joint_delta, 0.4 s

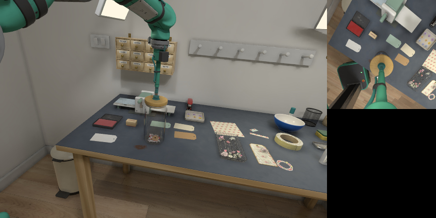R joints 60 43 6 54 -28 93 -88, 400 -599 206, 0 0 -100, 0 -100 0, 0. Torso joints 505. Camera -168 -208 468, 72 -56 -41, -58 -81 8

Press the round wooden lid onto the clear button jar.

R501497512511510474509500
